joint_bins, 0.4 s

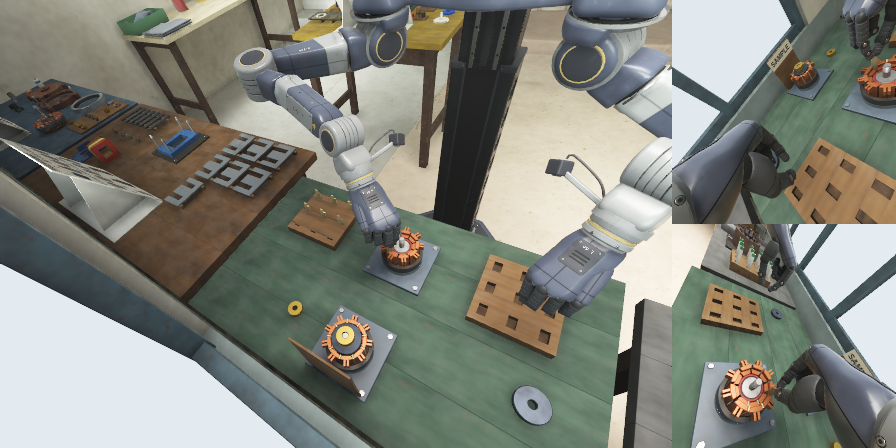R joints 40 89 -99 108 74 -41 19, 453 -18 908, 5 8 -100, 56 82 9, 0, tips 15 42 124, 16 54 125, 7 45 65, -10 42 58, -22 41 53. L joints 73 64 -73 112 67 -78 5, 462 254 932, 0 0 -100, -91 43 0, 5, tips 15 -33 124, 16 -61 125, 7 -44 74, -10 -40 66, -22 -39 60. Torso joints 527. Base. Camera 780 165 1441, -46 -45 -77, -53 83 -17

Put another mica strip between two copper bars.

128 126 126 127 126 129 128 0 128 128 128 128 128 128 128 128 128 128 128 128 128 128 128 128 128 128 128 128 128 128 12 128 128 128 128 128 128 128 128 128 128 128 128 128 128 128 128 128 128 128
